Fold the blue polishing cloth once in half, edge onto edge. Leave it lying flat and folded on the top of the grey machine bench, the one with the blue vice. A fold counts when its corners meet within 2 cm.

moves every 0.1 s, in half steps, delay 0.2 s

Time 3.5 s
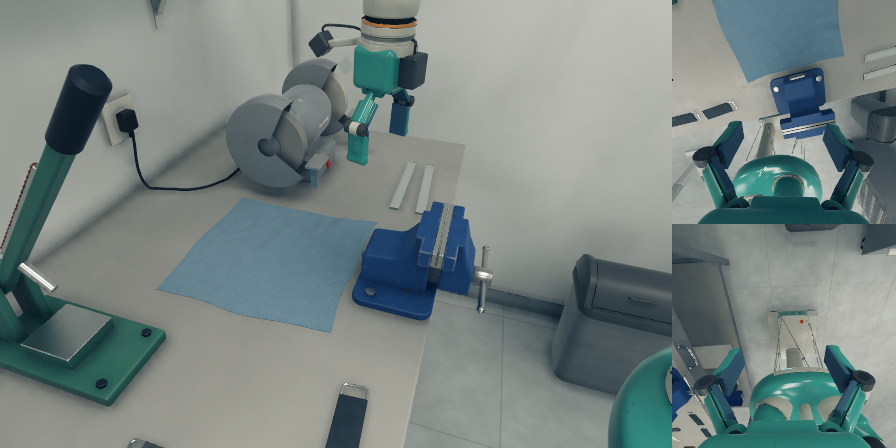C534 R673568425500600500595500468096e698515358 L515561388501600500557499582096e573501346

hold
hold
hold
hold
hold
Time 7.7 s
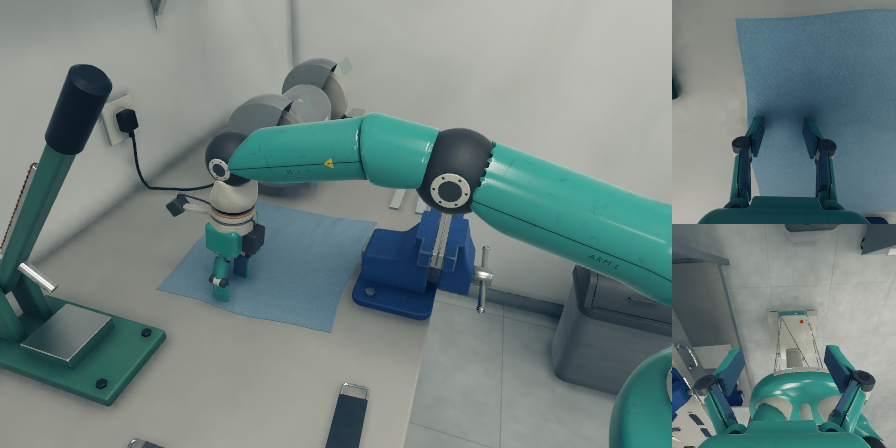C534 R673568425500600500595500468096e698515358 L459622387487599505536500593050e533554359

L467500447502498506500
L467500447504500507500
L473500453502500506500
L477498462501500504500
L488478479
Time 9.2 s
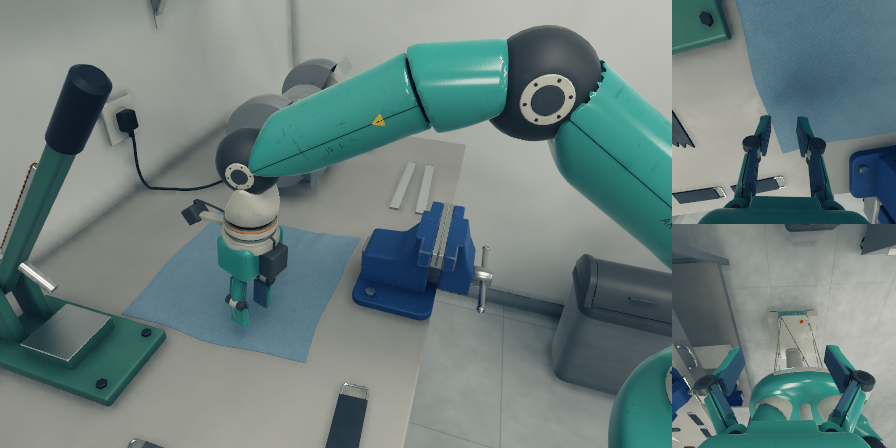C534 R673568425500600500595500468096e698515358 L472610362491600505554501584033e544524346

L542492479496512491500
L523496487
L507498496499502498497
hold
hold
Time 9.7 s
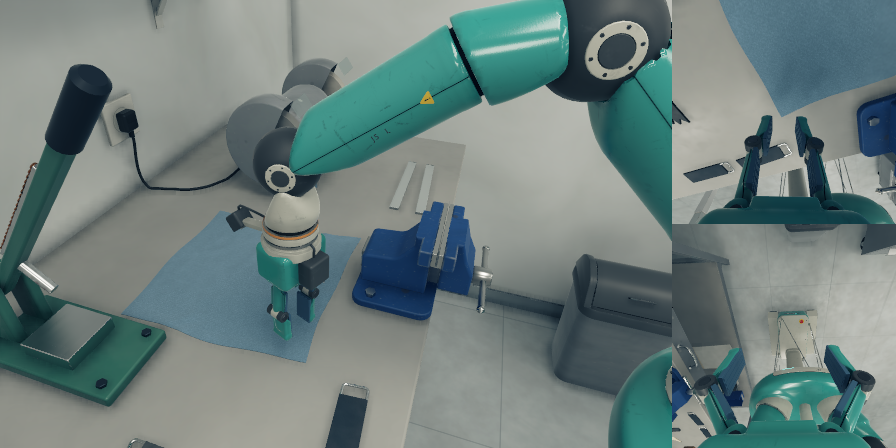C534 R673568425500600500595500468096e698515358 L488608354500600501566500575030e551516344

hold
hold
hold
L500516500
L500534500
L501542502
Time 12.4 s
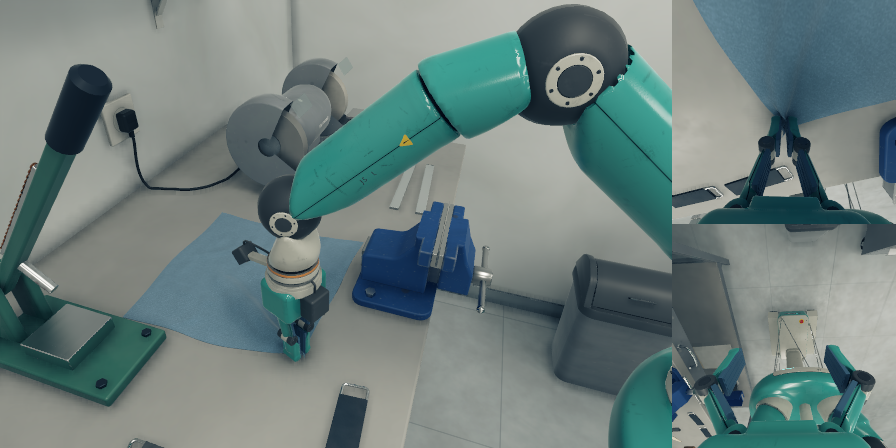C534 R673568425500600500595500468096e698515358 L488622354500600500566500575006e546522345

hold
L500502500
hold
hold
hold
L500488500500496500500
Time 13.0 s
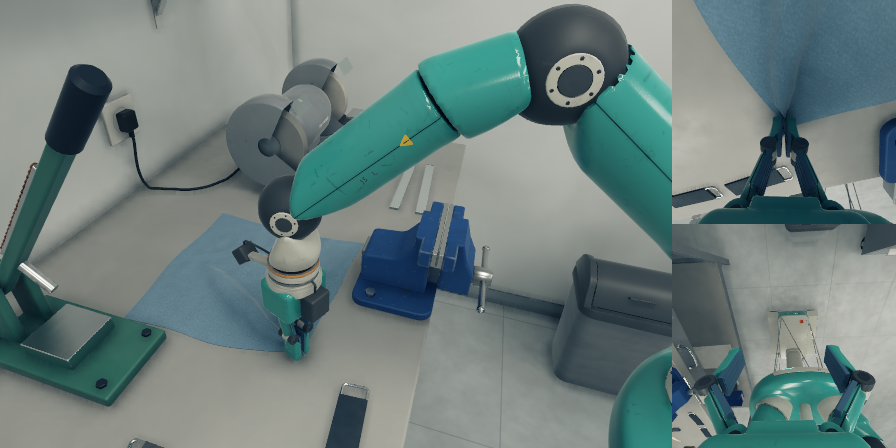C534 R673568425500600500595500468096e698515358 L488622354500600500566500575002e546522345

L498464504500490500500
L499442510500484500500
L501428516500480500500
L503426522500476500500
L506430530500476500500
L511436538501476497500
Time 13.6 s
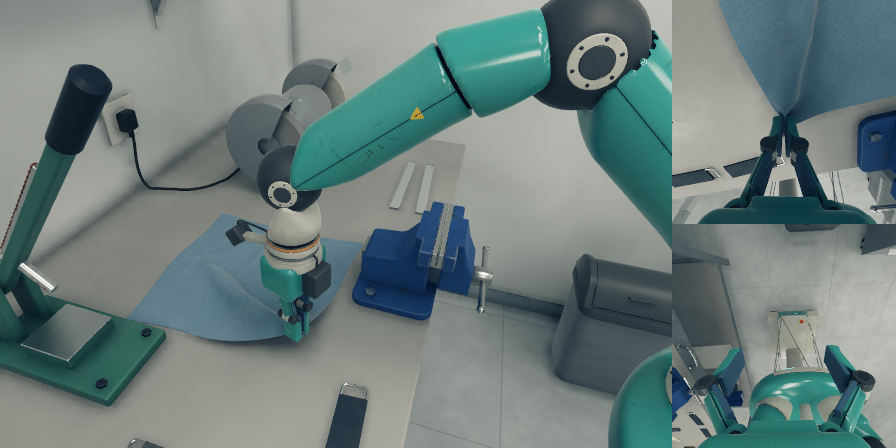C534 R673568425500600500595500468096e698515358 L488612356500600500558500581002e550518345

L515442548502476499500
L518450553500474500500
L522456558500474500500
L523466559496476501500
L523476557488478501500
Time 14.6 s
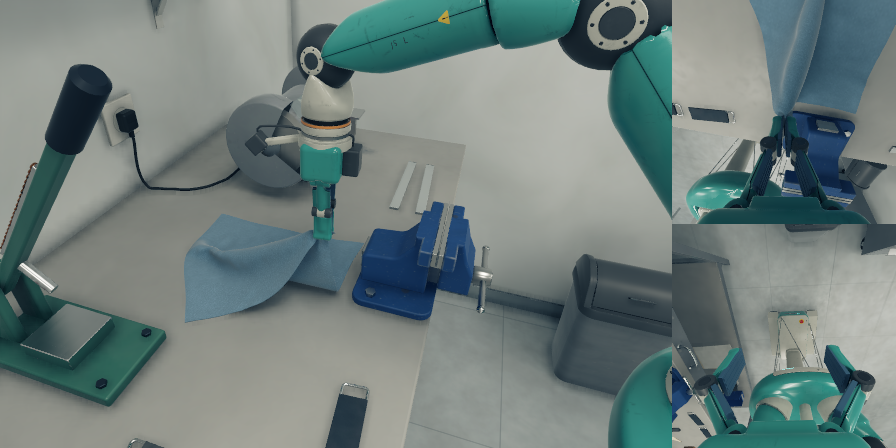C534 R673568425500600500595500468096e698515358 L497590382499599490520510597002e558512353

hold
hold
hold
hold
hold
L509500513493494500500
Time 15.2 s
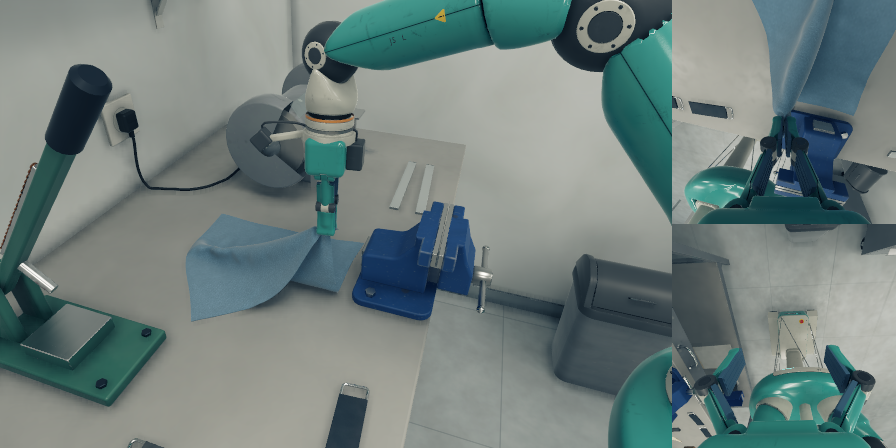C534 R673568425500600500595500468096e698515358 L498590383499599487518513597002e558513355

L516502528484490501500
L518504538478488503500
L521506542477486506500
L521512542477486506500
L519514540477486506500
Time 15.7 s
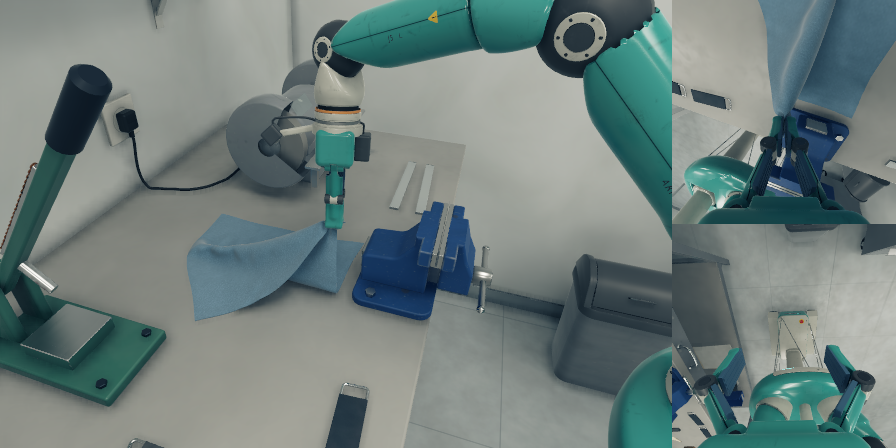C534 R673569425500600500595500468096e698515358 L501591389499597475511525596002e557516360

L518518538476486507500
L517522537477486508500
L516526535477486508500
L513528534477486508500
L514532532477486508500
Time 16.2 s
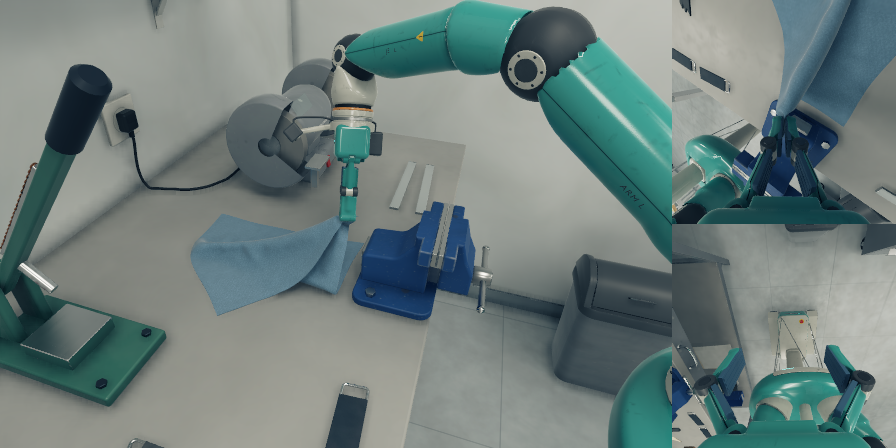C534 R673569425500600500595500468096e698515357 L507596400497589455496545589002e556526373

L513536530478488510500
L513540527479490512500
L511544524480492513500
L511546519483496514500
L507544514487498513500
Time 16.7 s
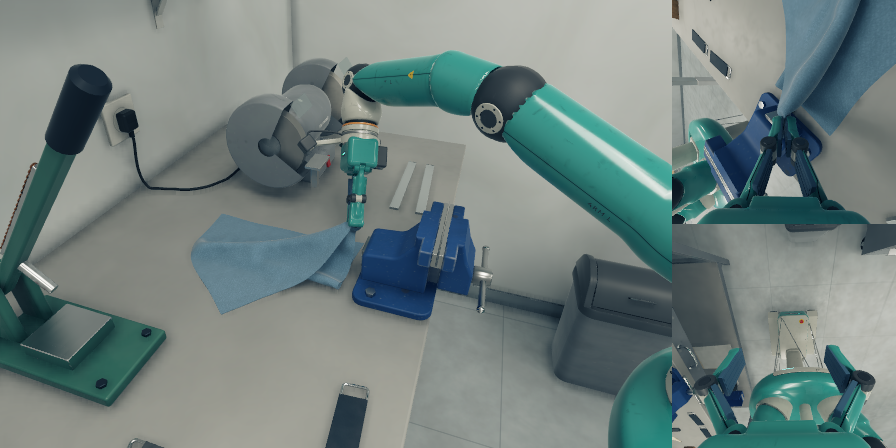C534 R673568425500600500595500468096e698515357 L510606408495577437481561577002e555545387

L504536509493500512500
L503532505498500508500
L502530503499500506500
L502526503498500504511
L502512499499500503500
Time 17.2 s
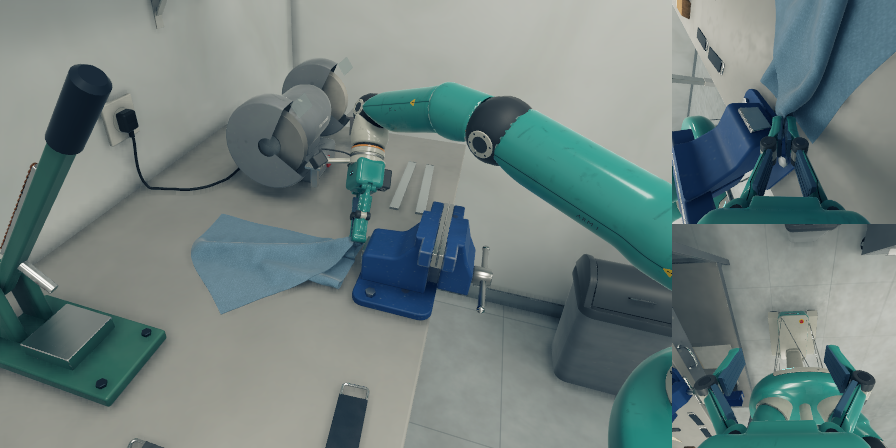C534 R673568425500600500595500468096e698515358 L512617412488571431473565571002e557557394

L502496496501500502514
L504482499
L504474509502500499508
L498462516506504498500
L493452514512508497506
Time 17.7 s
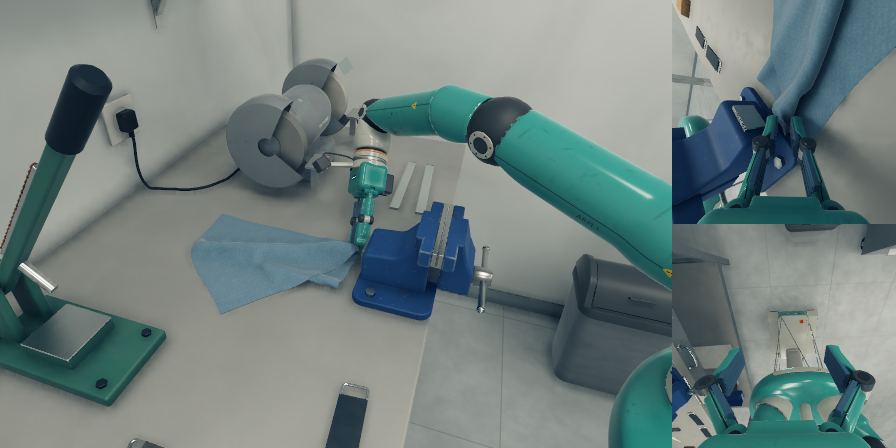C534 R673568425500600500595500468096e698515358 L513618412487571430472565571016e558557394

L481440503519512497500
L464438490524516496505
L444450470527518494500
L430466453527520494505
L422474444528520496500
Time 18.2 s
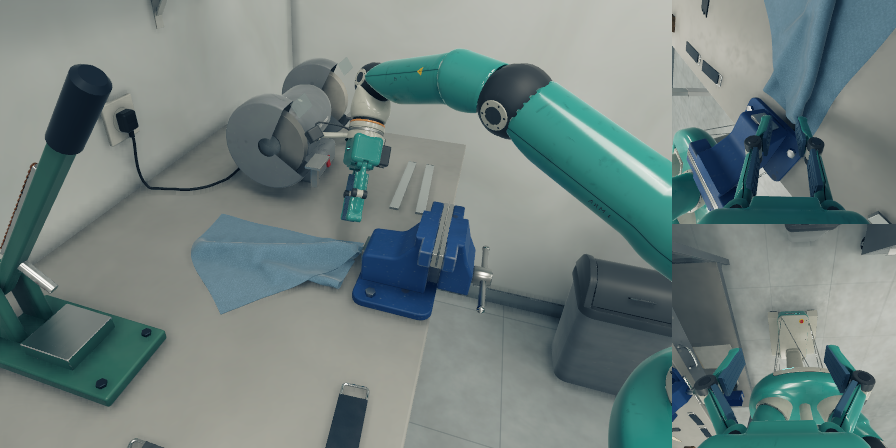C534 R673568425500600500595500468096e698515358 L507604413483581444482554582030e558545389

L422476441530520494505
L422478441530518494500
L422482441528518496500
L422492441525518498500
L423502439524516496500
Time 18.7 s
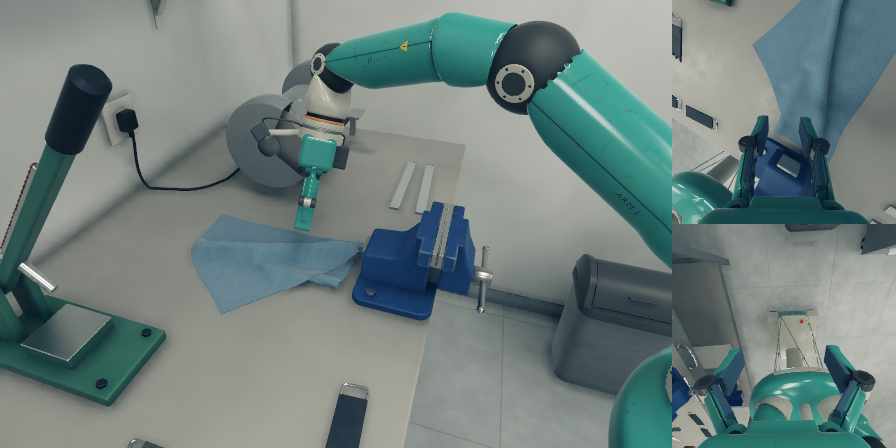C534 R673568425500600500595500468096e698515358 L487598398481593470501531595040e552530371

L425506437522516497500
L425510437522516497500
L429512441519514497500
L437510448518512498500
L449508460513510498500
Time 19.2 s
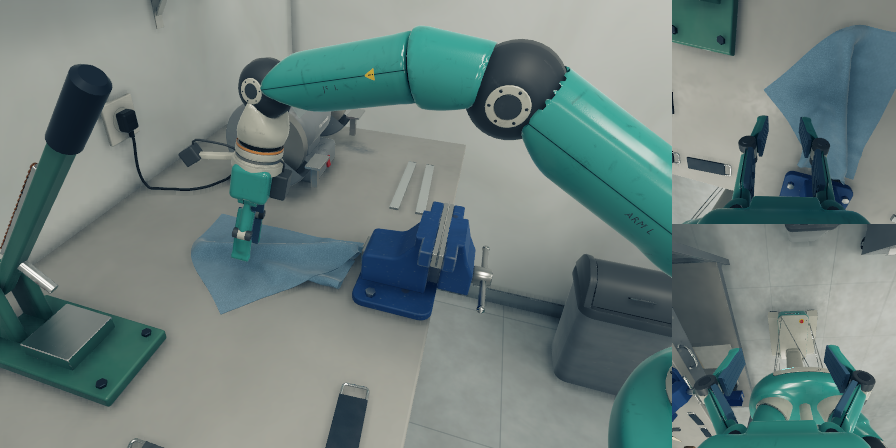C534 R673568425500600500595500468096e698515358 L466600382481598494516509598040e543531359

L464504468511508498500
L482502483
hold
hold
hold
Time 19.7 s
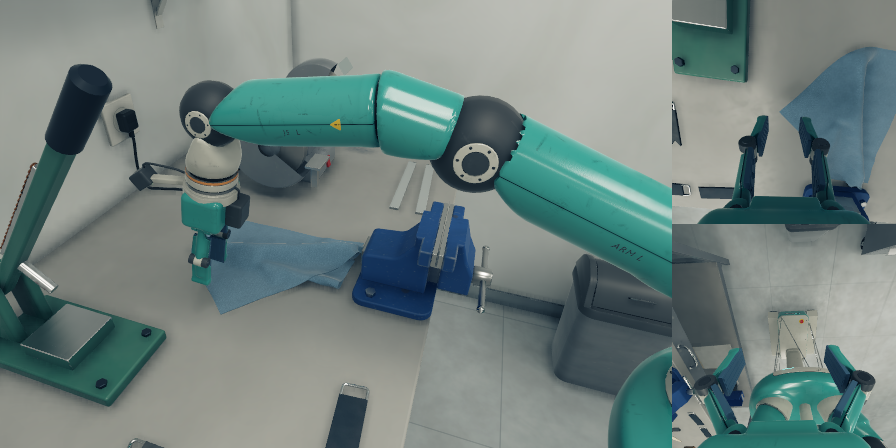C534 R673568425500600500595500468096e698515358 L456602374484599504523500597040e535543352

L500524500499500498500
L500550500499502496500
L500562500498504494500
L500558500498504494500
L500548500
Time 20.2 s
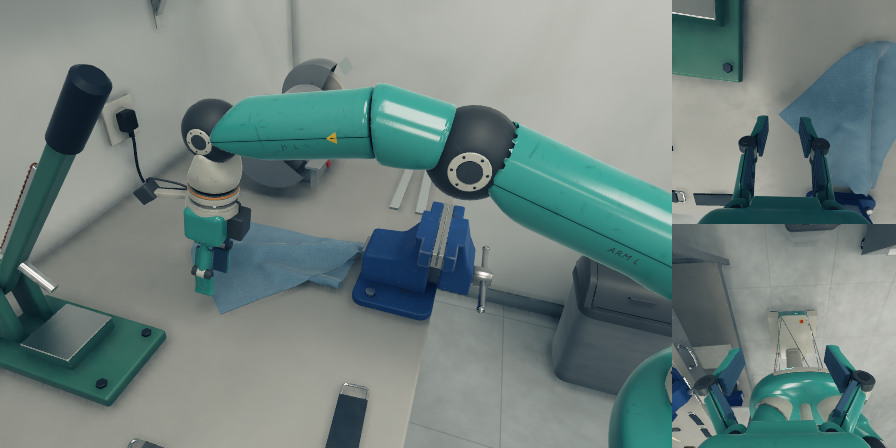C534 R673568425500600500595500468096e698515358 L456609375486599504524500597040e534545352

L500538500
L500532500
L501528502500500500490
L502516503
L503502508500500500480
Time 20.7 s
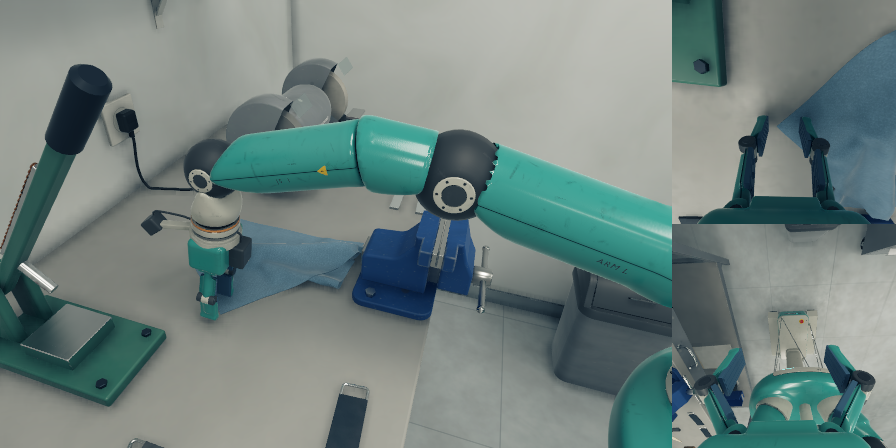C534 R673568425500600500595500468096e698515358 L456621375488599503525500597040e532552353

L502500511
L502500511500500500482
L502500511
L502500511500500500493
L502500511
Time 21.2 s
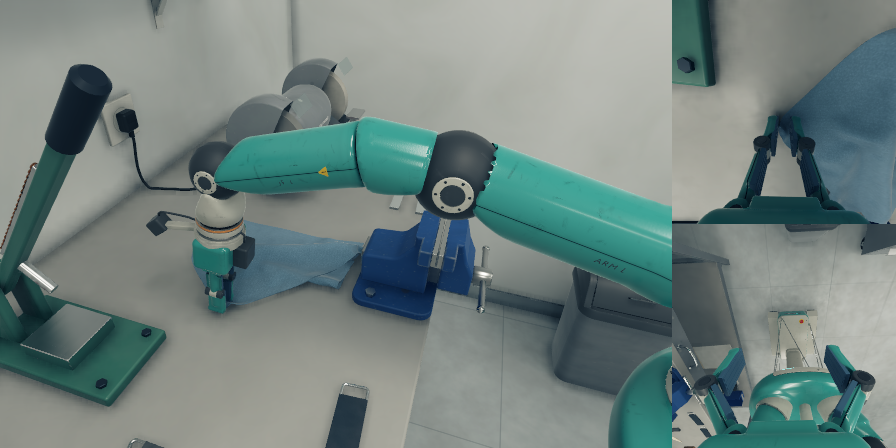C534 R673568425500600500595500468096e698515358 L457622377488599503525500597014e532553354

L502500511
hold
hold
L500500500500500500495
hold
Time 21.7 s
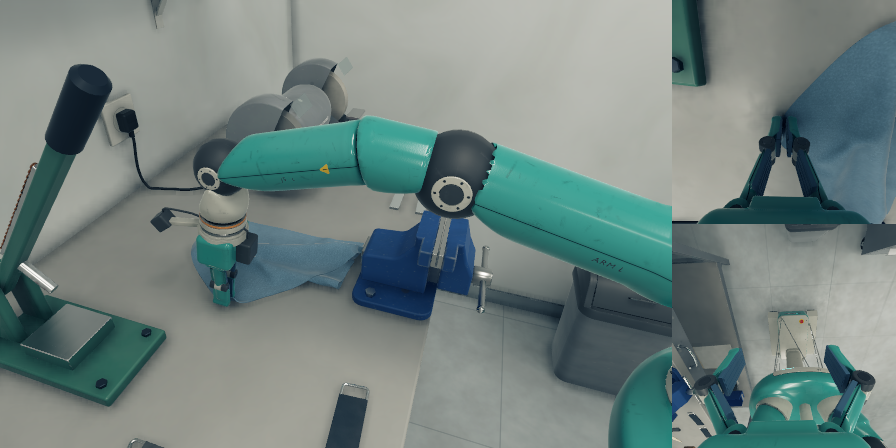C534 R673568425500600500595500468096e698515358 L458622379488599503525500597005e532553355

hold
hold
L500496500
L499476503502494503500
L499450506506488508500
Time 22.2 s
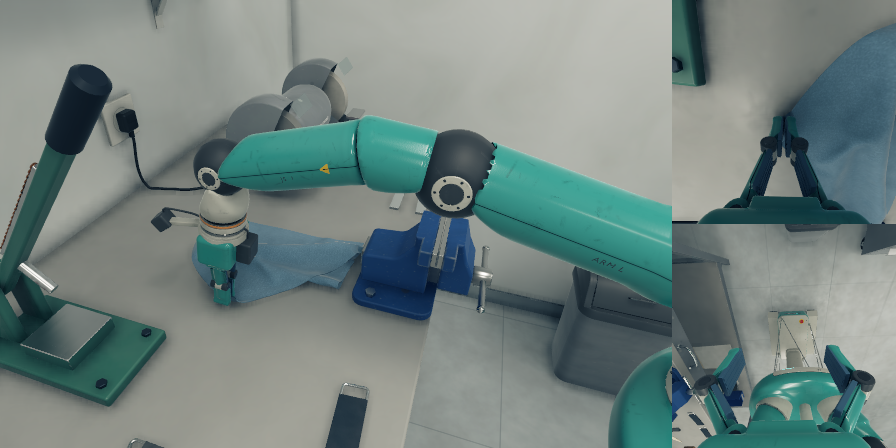C534 R673568425500600500595500468096e698515358 L458622379488599503525500597002e532553355

L499430513509486513500
L499426520510484515500
L494430531512482514500
L492434539513482513500
L491440547516482513500
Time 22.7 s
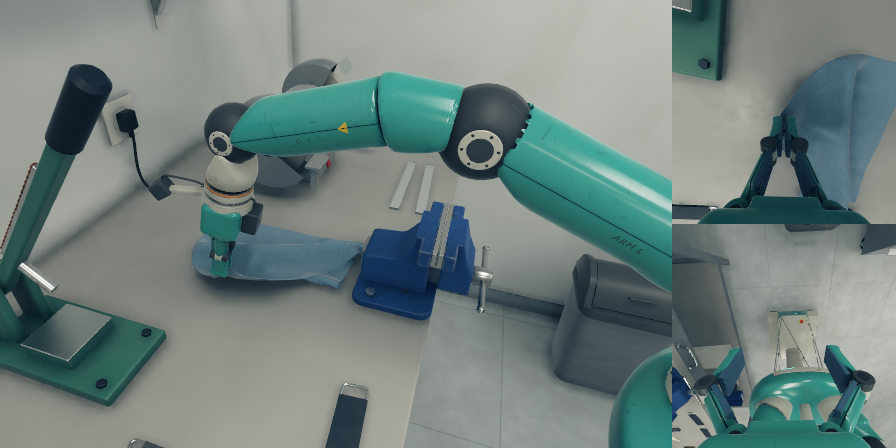C534 R673568425500600500595500468096e698515358 L457608383478597508514495599002e537541355

L489448555516482513500
L486458562518484512500
L487466567518484512500
L486476562517486511500
L489482555516488509500
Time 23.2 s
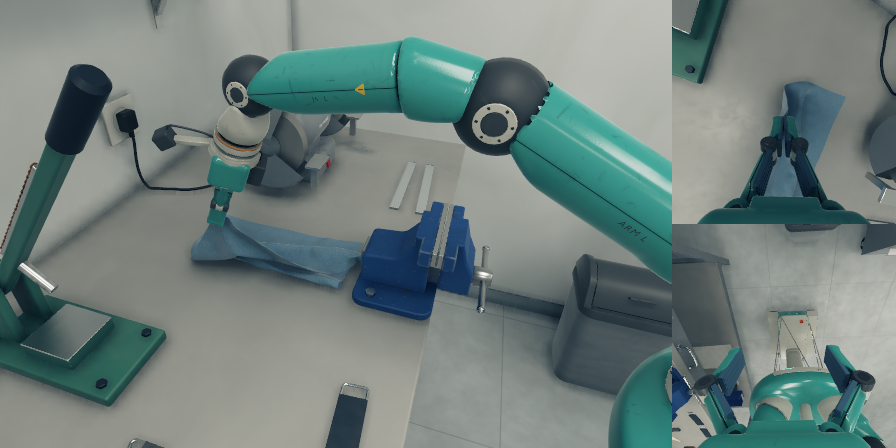C534 R673568425500600500595500468096e698515358 L455594398465592517499481598002e541535358

L492490534511492505500
hold
hold
hold
hold
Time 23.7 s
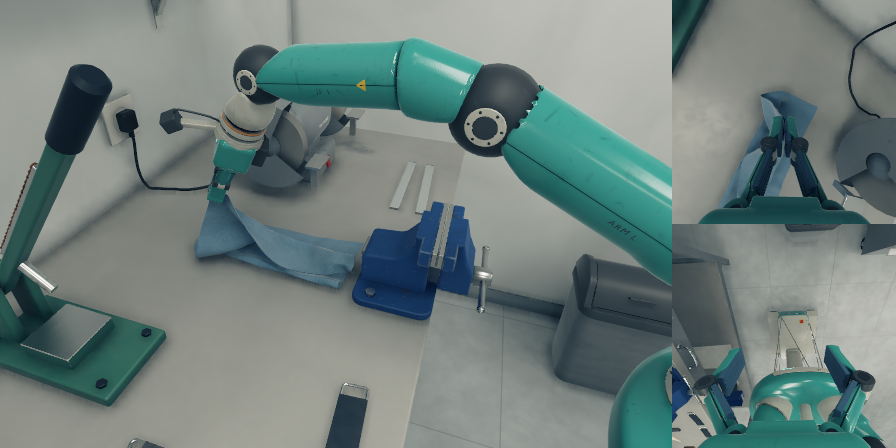C534 R673568425500600500595500468096e698515358 L453592407459588522493472596002e541538362

hold
hold
hold
hold
hold
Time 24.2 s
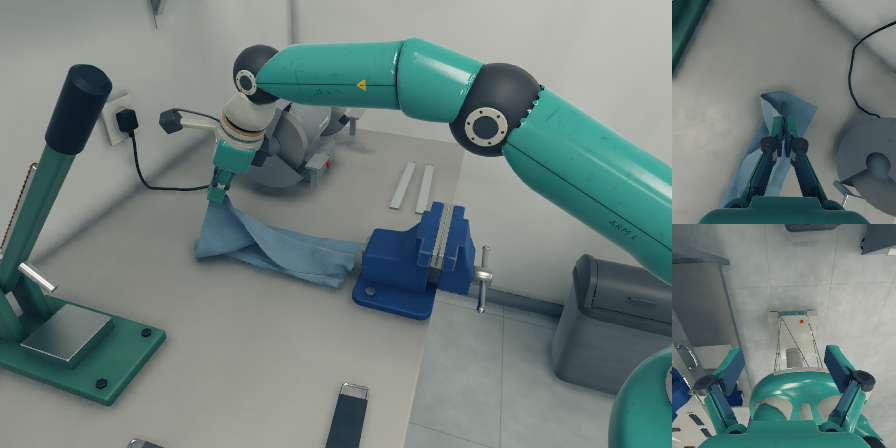C534 R673568425500600500595500468096e698515358 L453591407459588522493472596002e541538362

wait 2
L496502522508496502500
L489506548516490506500
L486512565520488508500
L487520567522486507500
L488528565523486509500
L487538559521486510500
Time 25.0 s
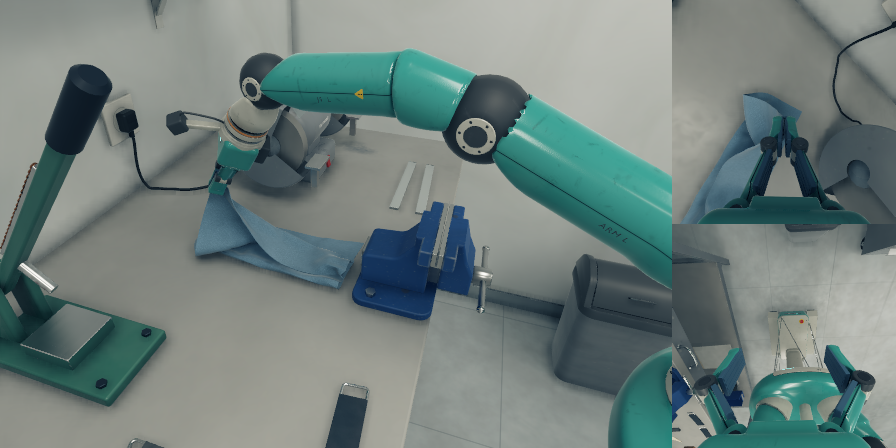C534 R673569425500600500595500468096e698515358 L451594418454584529488462591002e540541365

L488550551520486508500
L488556544521484506500
L491554530517486503500
L492546517513488501500
L496538508509492499500
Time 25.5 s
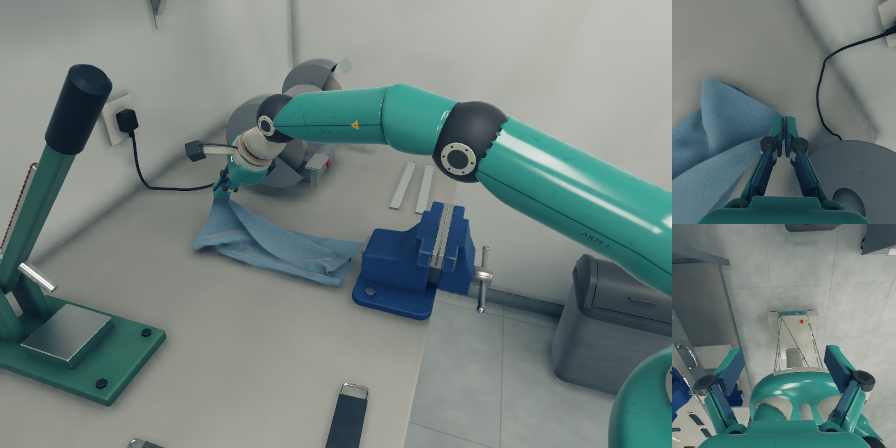C534 R673568425500600500595500468096e698515358 L448606432445575536478445580002e540551371

L497534502506494498500
L497530499506494498500
L499528498505494497500
L499514498
hold
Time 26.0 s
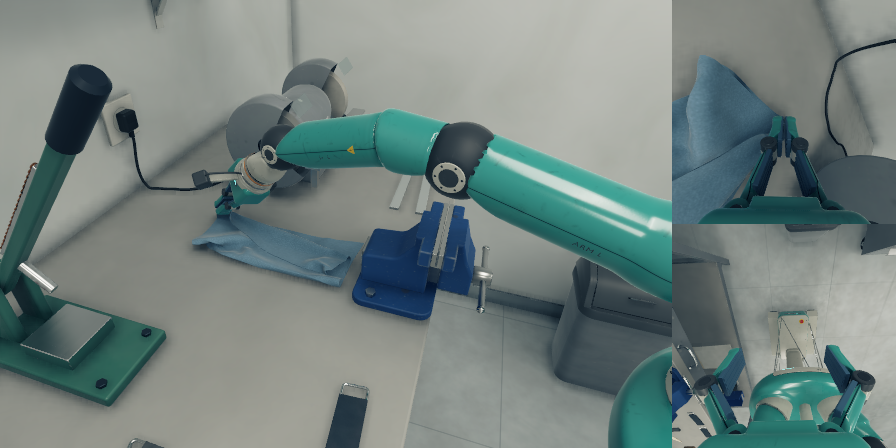C534 R673568425500600500595500468096e698515358 L447617434443573538472439574002e539558373

L500498500
hold
hold
hold
L499494498500500500512
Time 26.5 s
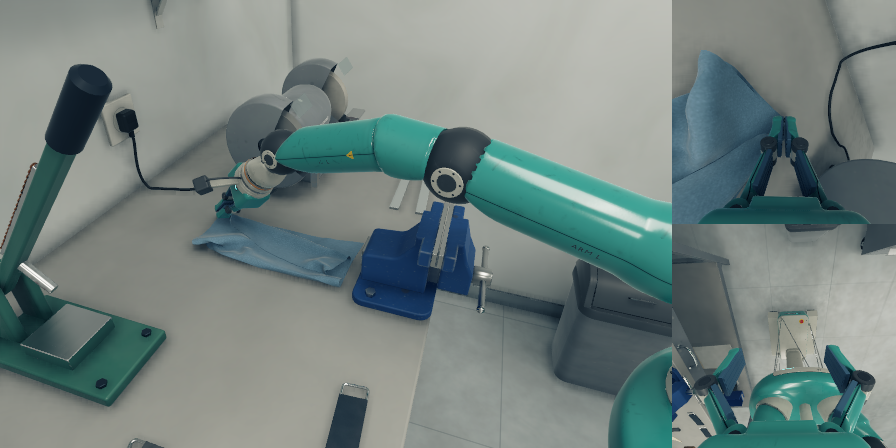C534 R673568425500600500595500468096e698515358 L447618434443573538471439574002e539560373

L501492497500500500517
L503486498
L508480494500500500519
L513472491
L518466488500500500504
L518466488
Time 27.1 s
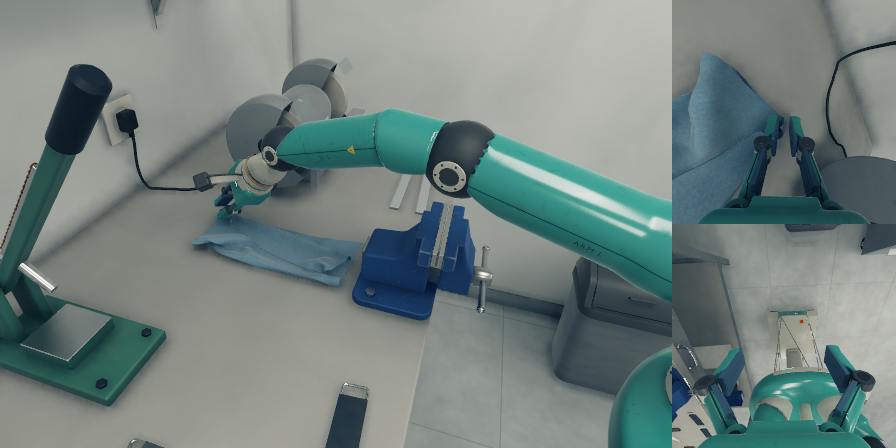C534 R673569425500600500595500468096e698515358 L448616433443573537471439574020e539556373

L517470489
L509482492
hold
hold
L500498500
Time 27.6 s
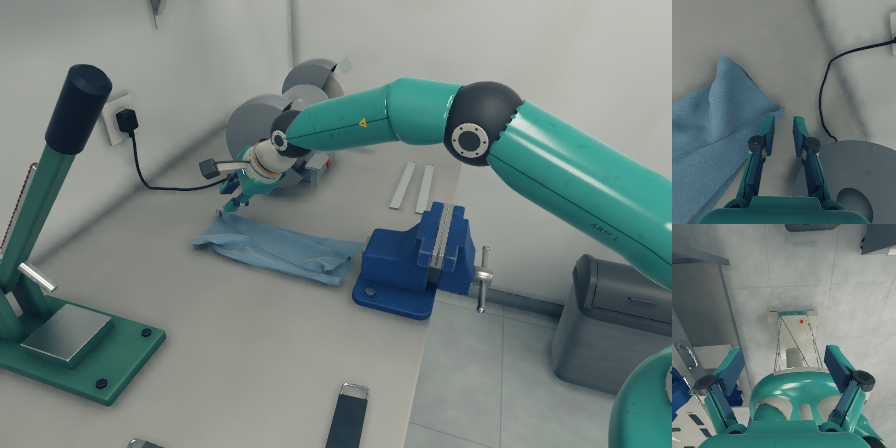C534 R673568425500600500595500468096e698515358 L452609430443573538471439574024e542545370

L502494499
L508474494
L517452486499502498507
L533440478492512496500
L544442468486520493515
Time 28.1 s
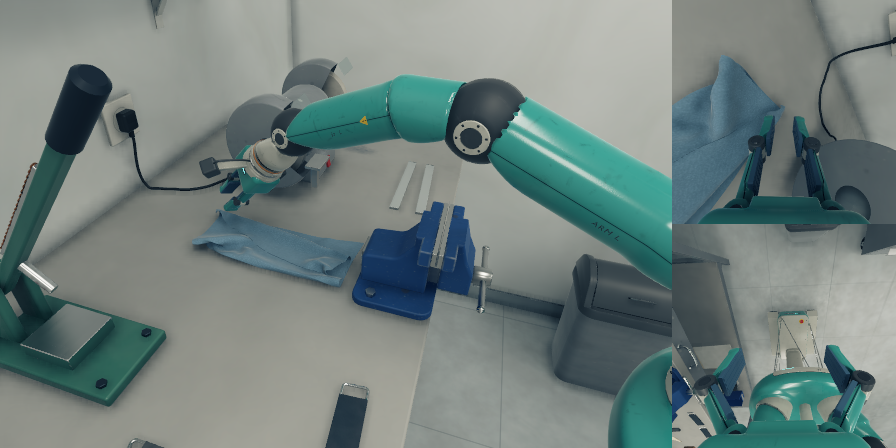C534 R673569425500600500595500468096e698515358 L452608430443573537471439574024e542543370

L547454466482526491500
L549468465481528489513
L549474465479530487500
L549474465478530488510
L549474465478530488500
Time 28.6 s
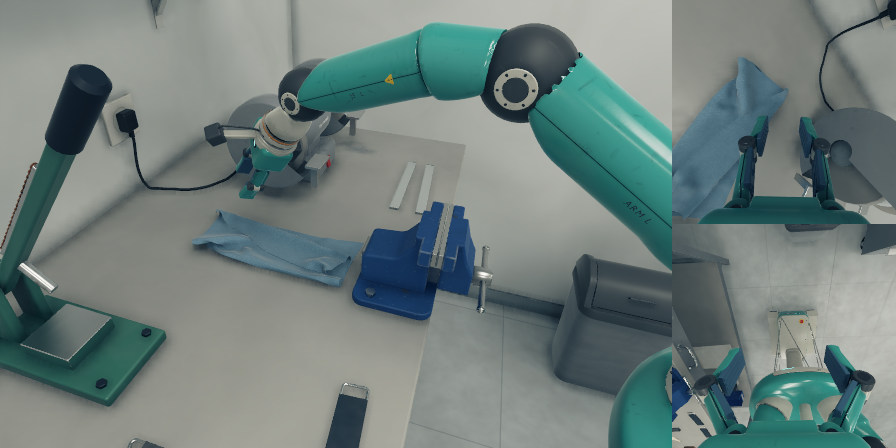C534 R673568425500600500595500468096e698515358 L462595423452580537480449584041e548528363

L549474465479530487511
L550476464479530487500
L550476464478530488511
L549474465478530488500
L549474465479530487510
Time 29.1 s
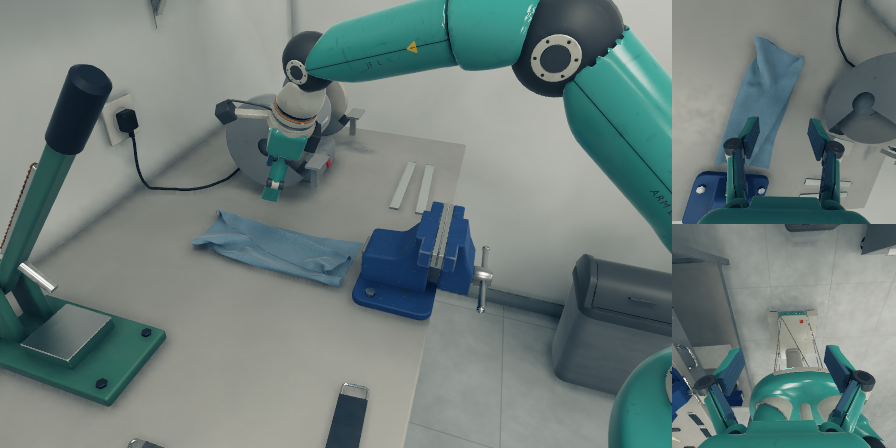C534 R673568425500600500595500468096e698515358 L476588413472591531503469595063e553520358

L548474463479530487500
L548474463478530488511
L549474465478530488500
L548474463478530488510
L546476464481528489500
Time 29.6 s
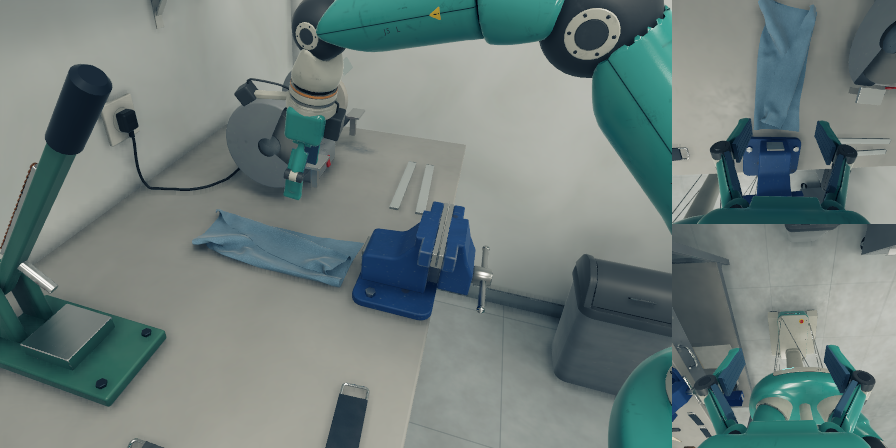C534 R673568425500600500595500468096e698515358 L489581404488598518527486595083e557514356

L542476469482524491505
L532480476484520491500
L524486482488514493500
L512492489493508497500
hold
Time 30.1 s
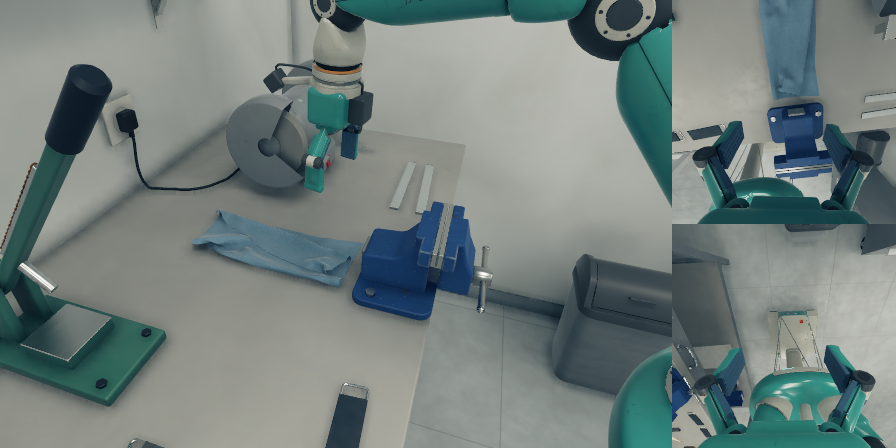C534 R673568425500600500595500468096e698515358 L500575395498600503548498588096e561510354

hold
hold
hold
hold
L482508512503498505495
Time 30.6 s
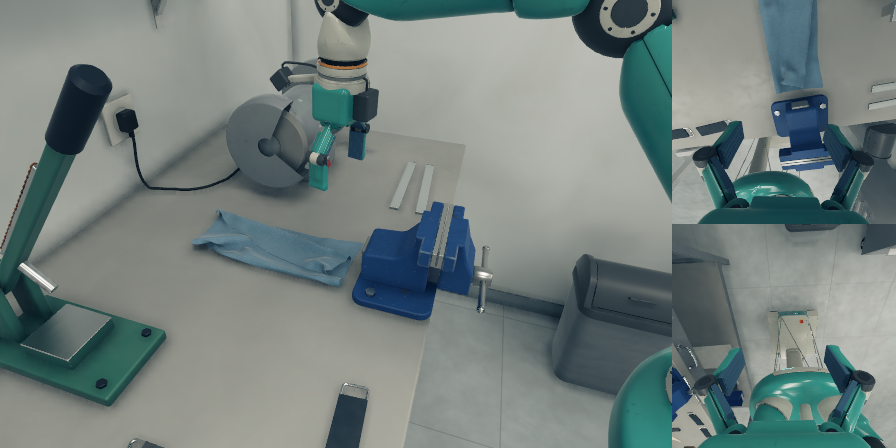C534 R673568425500600500595500468096e698515358 L502574394500600500551500586096e562510354

L461518528507496510487
L442526543508492516500
L431530551511490519482
L424532556512492521500
L421534558511492524487
